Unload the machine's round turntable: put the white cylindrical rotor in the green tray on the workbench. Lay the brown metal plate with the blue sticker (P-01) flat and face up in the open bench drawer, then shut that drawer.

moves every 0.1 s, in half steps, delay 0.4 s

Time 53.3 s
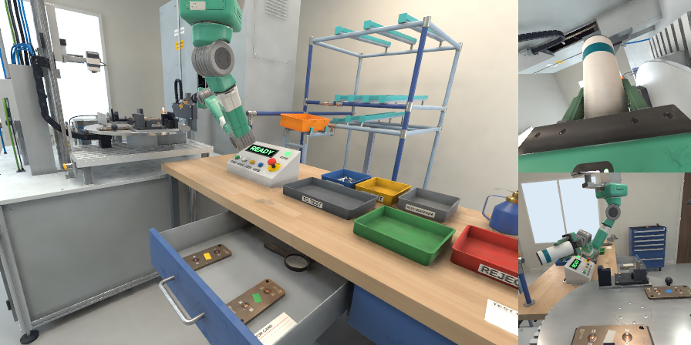C517 R407508643461511592492598485060e480546535

R560472499508518496500
R558476498507516498500
R560478499507514498500
R563480498505514498500
R562478499506514496500
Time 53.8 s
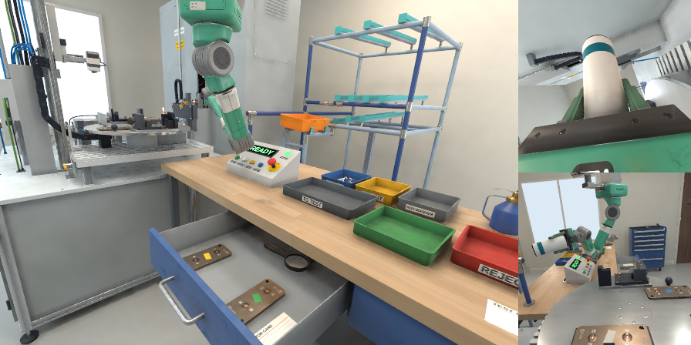C517 R424502641479509597490599489060e479549529

R562478499506514496500
R559482501506512496500
R558482500505510498500
R551484502507508498500
R542484503508508496500e504506484
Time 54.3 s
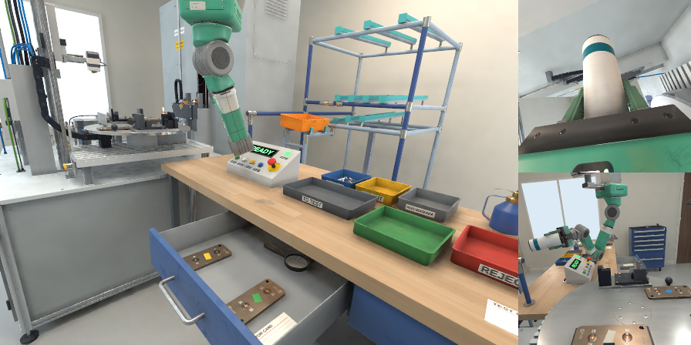C517 R438500640490509599488599490060e479551526

R531486503506506496500e502506488
R525486503506506496500e505502491
R518486502e505502491
R511486504e505502493
Re501502496
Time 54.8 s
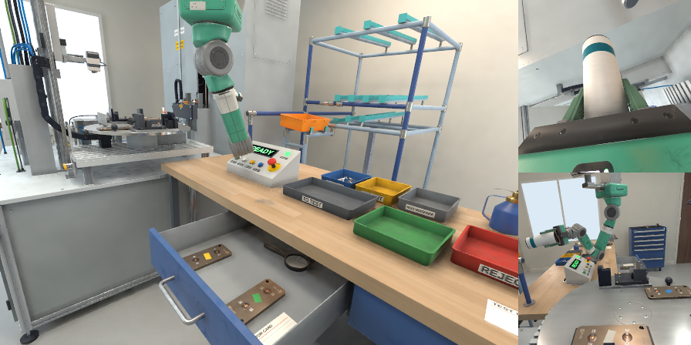C517 R453499640500508600488599492060e480552522

R500486504507500494500
hold
R501488503508500496500
R501486503508500496500
hold
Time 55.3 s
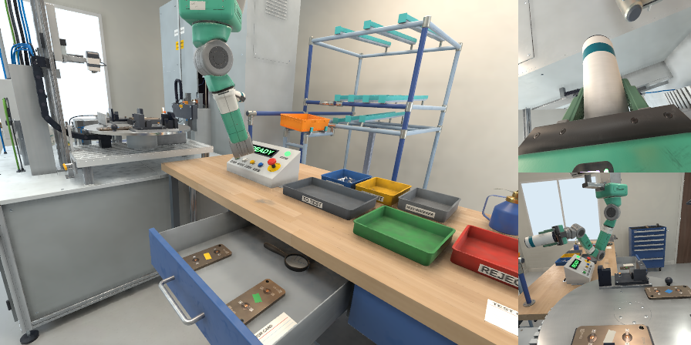C517 R456499639502508600487599492060e480552521

hold
hold
hold
R500484506
R499482508
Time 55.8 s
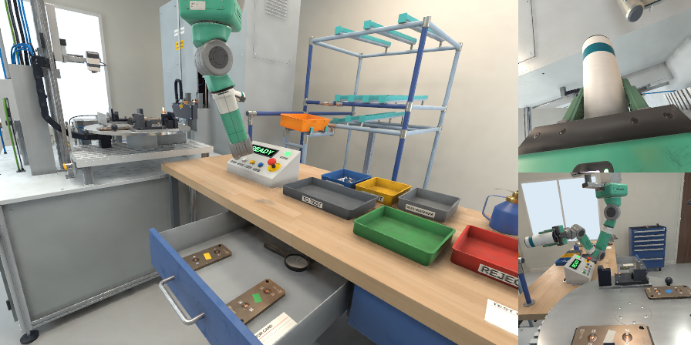C517 R456499639502507600489599493060e480552520

hold
hold
hold
Re510498502
Re535488504
Re563474508
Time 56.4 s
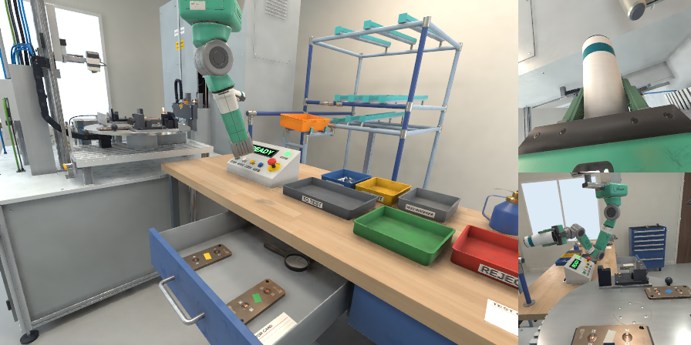C517 R456498640502507600489599493060e480552521

Re584458510
Re593448513
Re594438516
Re591432519
Re589422520
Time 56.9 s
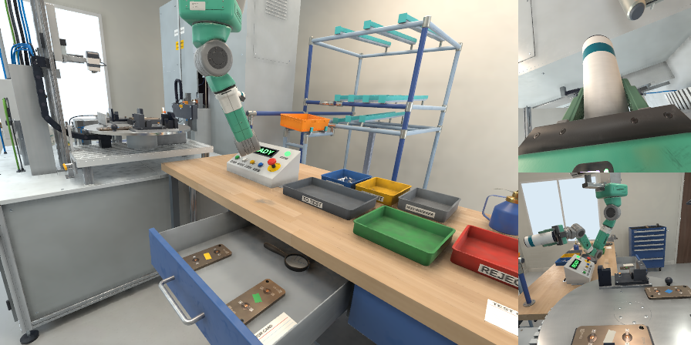C517 R456498640502507600488599493060e486549522

Re585412523
Re578406525
Re569400526
Re562394529
Re553390530
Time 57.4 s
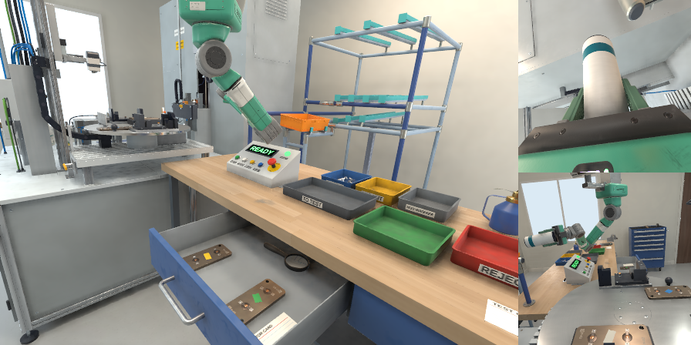C517 R456499640502507600488599493060e508535526

Re544386531
Re535380532
Re524378534
Re515374535
Re507374533
